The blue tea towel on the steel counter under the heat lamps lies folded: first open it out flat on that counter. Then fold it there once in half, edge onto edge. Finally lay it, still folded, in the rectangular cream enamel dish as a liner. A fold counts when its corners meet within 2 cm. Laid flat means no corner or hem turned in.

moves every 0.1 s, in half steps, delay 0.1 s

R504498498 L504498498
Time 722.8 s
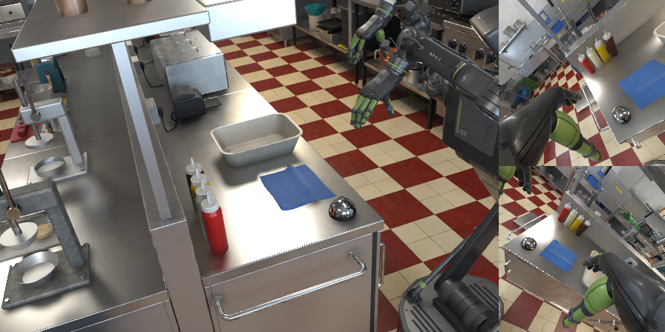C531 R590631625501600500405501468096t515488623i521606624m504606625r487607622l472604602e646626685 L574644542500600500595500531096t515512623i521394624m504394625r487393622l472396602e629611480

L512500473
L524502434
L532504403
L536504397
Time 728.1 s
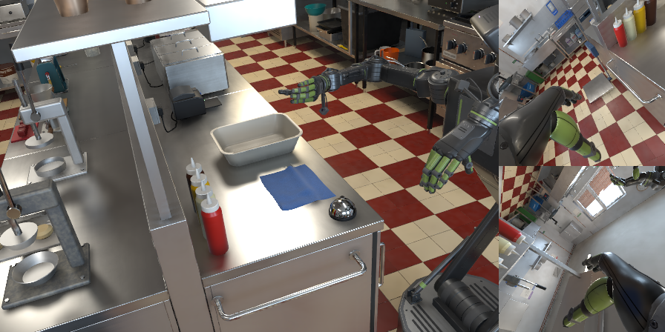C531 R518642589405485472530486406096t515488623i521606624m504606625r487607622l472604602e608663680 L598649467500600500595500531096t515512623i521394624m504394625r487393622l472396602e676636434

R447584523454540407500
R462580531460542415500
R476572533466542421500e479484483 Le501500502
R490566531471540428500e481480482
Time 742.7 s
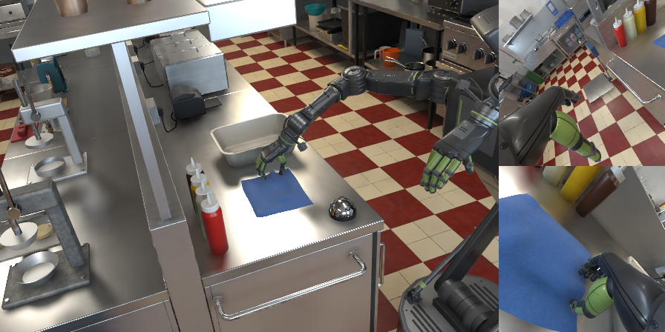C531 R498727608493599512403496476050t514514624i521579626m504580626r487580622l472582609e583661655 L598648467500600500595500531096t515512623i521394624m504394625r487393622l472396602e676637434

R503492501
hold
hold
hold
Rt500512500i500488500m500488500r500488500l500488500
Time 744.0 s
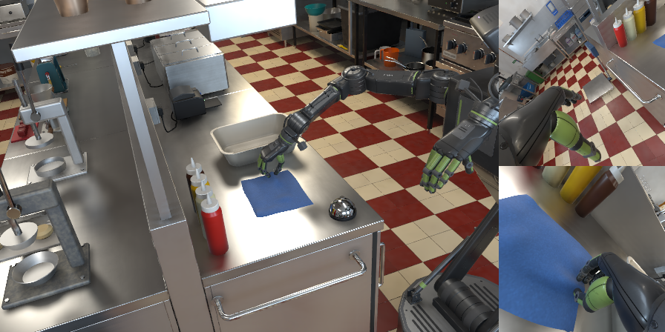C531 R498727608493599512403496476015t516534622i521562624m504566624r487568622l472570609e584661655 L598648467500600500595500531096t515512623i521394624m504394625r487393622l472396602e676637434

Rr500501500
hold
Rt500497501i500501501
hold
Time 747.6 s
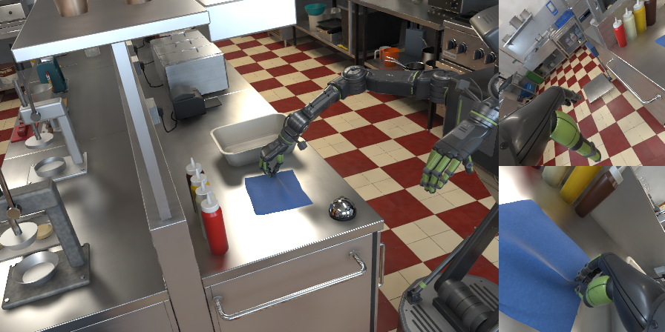C531 R498725608493599512403496476000t516541622i523556625m504556624r487552622l472553609e584661655 L598648467500600500595500531096t515512623i521394624m504394625r487393622l472396602e676637434

R508456479
R509454472
R509458472t505535479m500489495l501499500
R508472483
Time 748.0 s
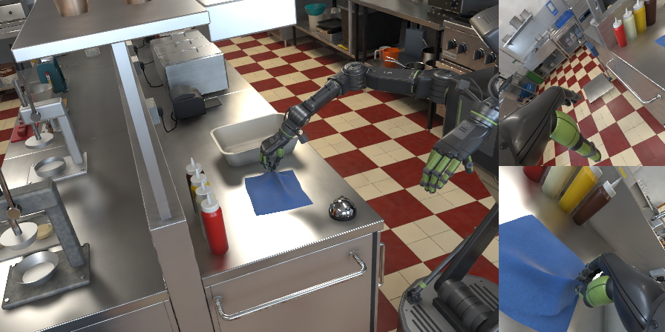C531 R499718604493599512403496476000t515541622i521556625m504556624r487551622l472553609e583657654 L598648467500600500595500531096t515512623i521394624m504394625r487393622l472396602e676637434

R504488494499500498500i499477489
hold
hold
hold
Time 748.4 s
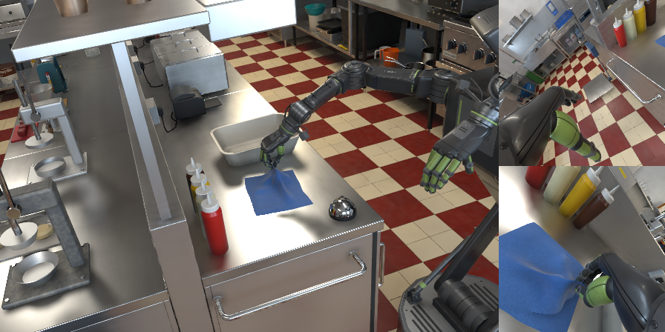C531 R500713601494599512403497476000t515542622i520556625m503556624r487551622l473553609e583655653 L598648467500600500595500531096t515512623i521394624m504394625r487393622l472396602e676637434

hold
hold
hold
hold
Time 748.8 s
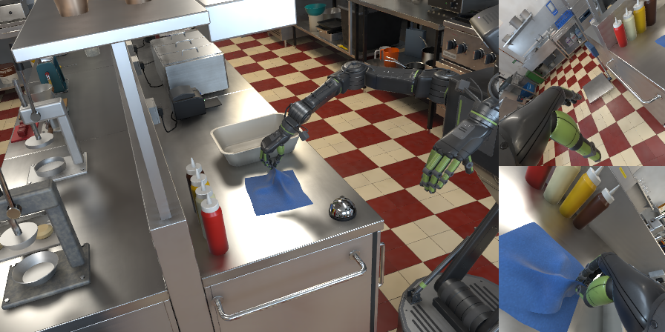C531 R500713601494599512403497476000t514542622i520556625m503556624r487551622l473553609e583655653 L598648467500600500595500531096t515512623i521394624m504394625r487393622l472396602e676637434

hold
hold
Rt506535480
R505492496
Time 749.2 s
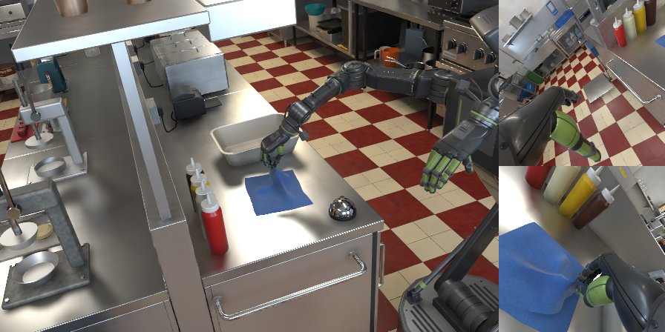C531 R500713601494599512403497476000t514542622i520556625m503556624r487551622l473553609e583655653 L598648467500600500595500531096t515512623i521394624m504394625r487393622l472396602e676637434

R510472469m502489496
R516450440i499475488r500499500l500499500
R520438425t506535479m502488495e481470460
R520440425t506535479e482468456
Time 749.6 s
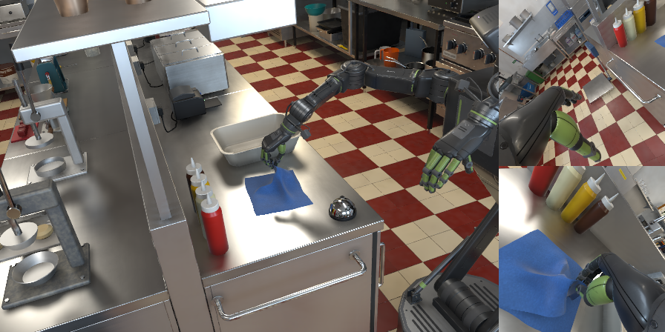C531 R501710596493599512403497476000t514543622i520557626m503556625r487551622l473552609e581653651 L598648468500600500595500531096t515512623i521394624m504394625r487393622l472396602e676637434

R521448422r500499500e482472451
R524458418e482478447
R524468414e481482440
R523476412e481488436
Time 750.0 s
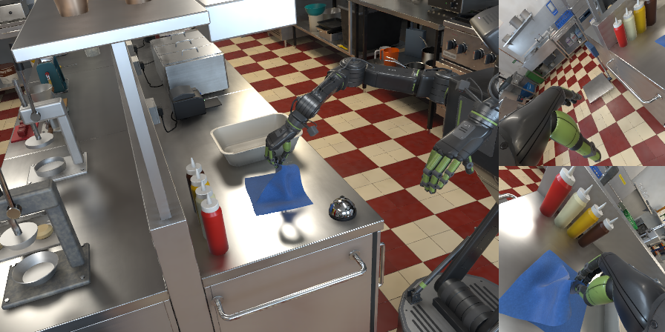C531 R506698577493599512403497476000t516543622i523557626m505556625r487549622l473552609e578647641 L598649467500600500595500531096t515512623i521394624m504394625r487393622l472396602e676637434

R523482412e485486434
R523490412
R525500411500492500500
R523512412500484500500
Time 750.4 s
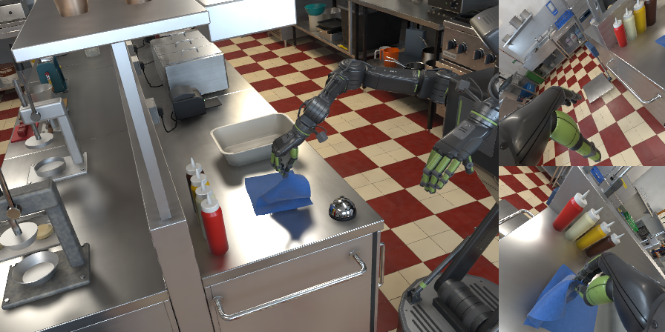C531 R511694558494599513403497476000t516543622i523557626m505556625r487549622l473552609e574644627 L598649467500600500595500531096t515512623i521394624m504394625r487393622l472396602e676637434

R523524417502480499500
R523530417501476497500e495516441
R521534417501474497500m500488494e498514439
R520536420499476498500
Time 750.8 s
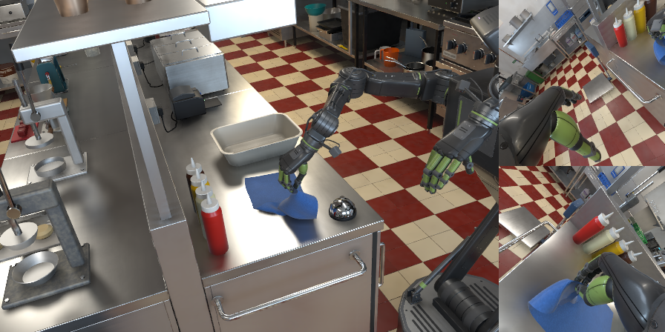C531 R516699539493599513407498462000t516543622i523557626m505555625r487549622l473552609e573647614 L598649467500600500595500531096t515512623i521394624m504394625r487393622l472396602e676637434

R521540426499482498500
R518544434500488500500
R515548442
R515552447
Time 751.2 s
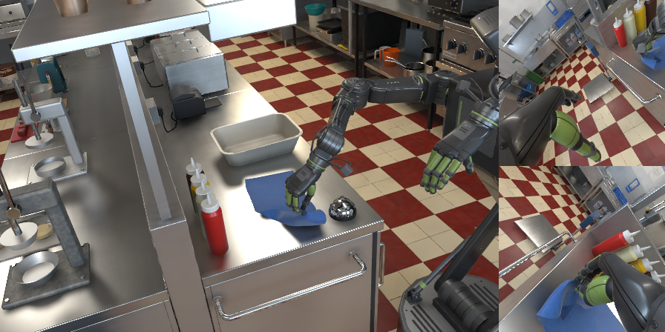C531 R520708522493599512414500450000t516543622i523557626m505555625r487549622l473552609e573652601 L598649467500600500595500531096t515512623i521394624m504394625r487393622l472396602e676637434

R515554451
R514552454
R508530474
R504508494
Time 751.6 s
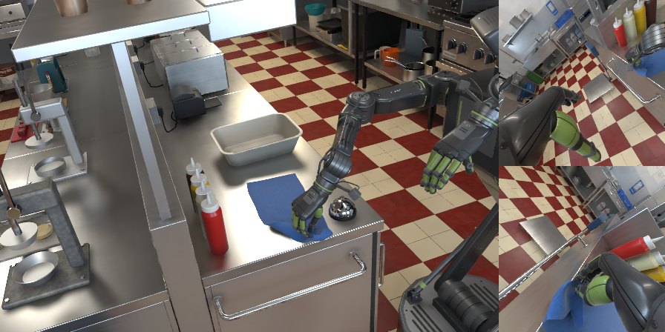C531 R523720511493599512414500449000t516543622i523557626m505555625r487549622l473552609e575660589 L598649467500600500595500531096t515512623i521394624m504394625r487393622l472396602e676637434

R502498504
hold
hold
hold
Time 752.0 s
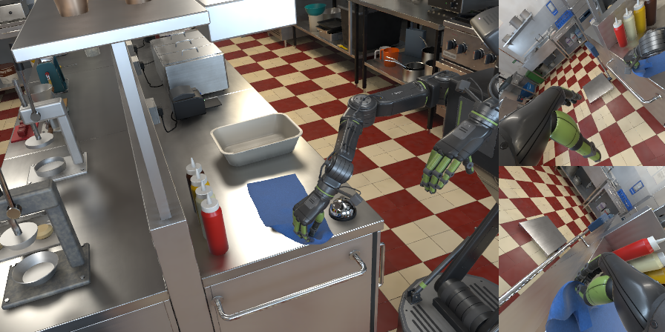C531 R523721509493599512414500449000t516543622i523557626m505555625r487549622l473552609e576661588 L598648467500600500595500531096t515512623i521394624m504394625r487393622l472396602e676637434

hold
R502498504
hold
hold
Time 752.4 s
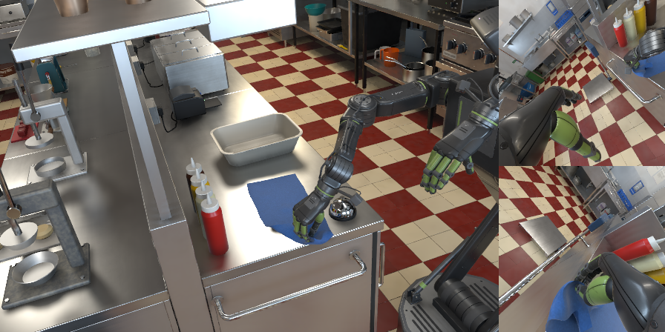C531 R523721509493599512414500449000t516543622i523557626m505555625r487549622l473552609e576661588 L598649467500600500595500531096t515512623i521394624m504394625r487393622l472396602e676637434

hold
Rt505534480i496476489
Rt503522489i497486494m500496497r500507501l498506501
Rt500496499i498505499m499511500r500517501l497517501
Rt499476502i499518500m499521501r500525500l500524500
Rt499471502i499520499m500519500r501518499
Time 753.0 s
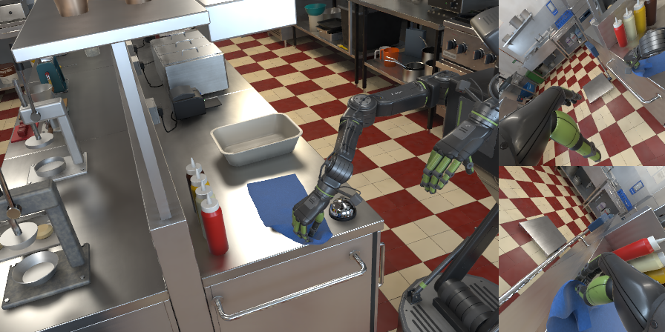C531 R523721510493599512414500449000t516543622i522558626m504558624r487556623l471558610e576661588 L598649467500600500595500531096t515512623i521394624m504394625r487393622l472396602e676637434

Rm500513500l501510499
Rt500491500i500505500m500504500r500505499l501505499
hold
Rt500501500
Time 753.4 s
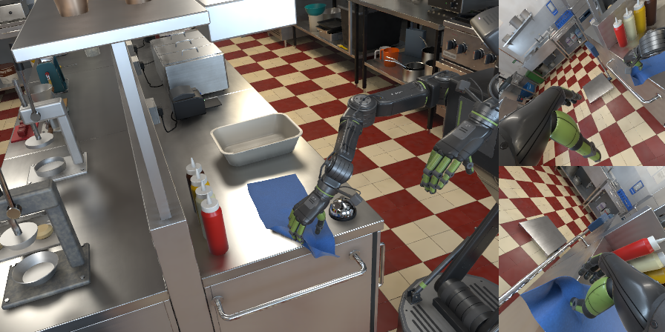C531 R523721510493599512414500449046t515516624i521578625m504577625r488575622l472577609e576661588 L598649467500600500595500531096t515512623i521394624m504394625r487393622l472396602e676637434

Rr500501500l500501500
hold
hold
R504472494t500496501i500504500m500503500r500504500l500504500
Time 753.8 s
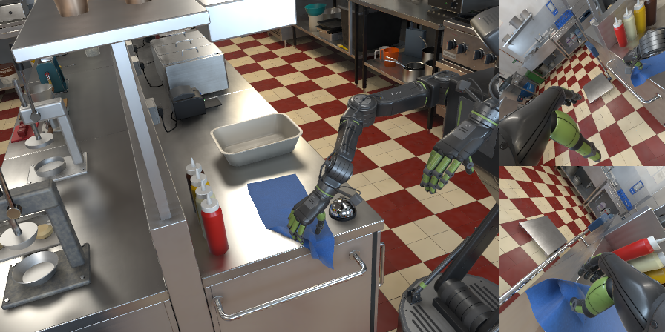C531 R523721510493599512414500449045t515517624i521577626m504577625r487577621l472579609e576661588 L598649467500600500595500531096t515512623i521394624m504394625r487393622l472396602e676637434

R507446486t500487501i500512500m500512500r500513500l501509500e506472480
R507432486t500488500m500512500e508462483
R506430493
R502424508l500501500
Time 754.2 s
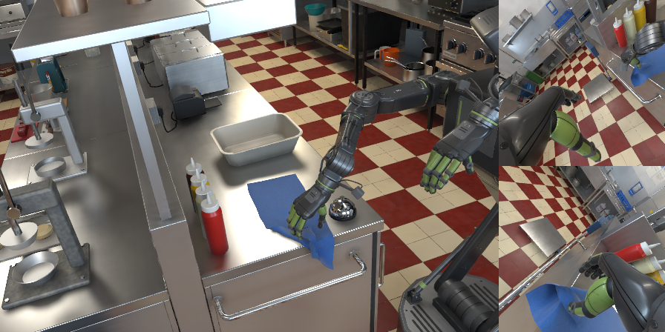C531 R523714507493599512414500449060t515509625i521585626m504584625r487585622l473586609e577656586 L598649467500600500595500531096t515512623i521394624m504394625r487393622l472396602e676637434

R497424528l500502500
R490432549
R486446566497502499500l500502499
R481468584497506497500e488480574
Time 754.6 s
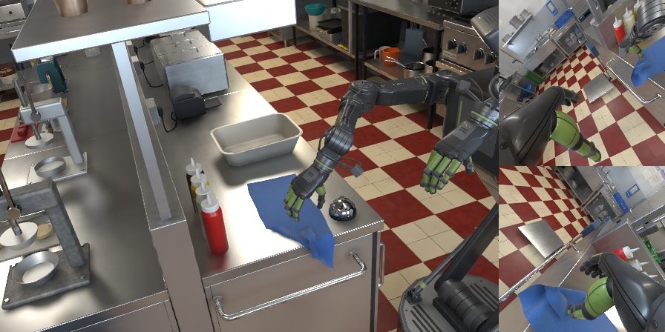C531 R523697511492599512414499449070t515504624i521589626m504589625r487590621l473590609e576648591 L598649467500600500595500531096t515512623i521394624m504394625r487393622l472396602e676637434

R480488595497508497500e490488582
R478500600495508498500l499503499e490502588
R477504603495508498500e495508588
R478504605497508497500e502506585
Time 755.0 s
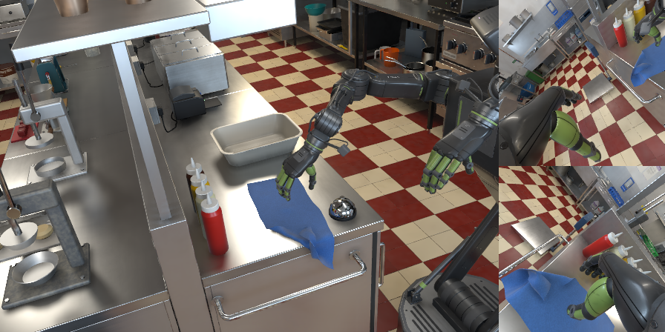C531 R518694531494599509411499454070t515504624i521589626m504589625r487590621l474588609e573646610 L598649467500600500595500531096t515512623i521394624m504394625r487393622l472396602e676637434

R478506605497506497500e505510582
R478506605494508496500e508514580
R478504605494508496500e513510576
R477506603497508497500e516512568
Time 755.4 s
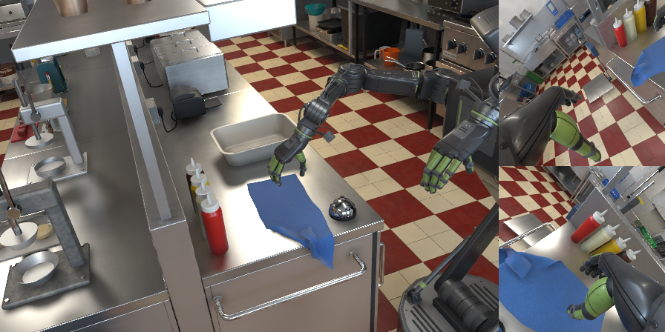C531 R512695553496600506409499459070t515504624i521589626m504589625r487590621l473589609e574647629 L598648467500600500595500531096t515512623i521394624m504394625r487393622l472396602e676637434

R477502603497508499500e519512564
R479504602495508498500e523512564
R478504605495508498500e522510558
R478504605497508497500
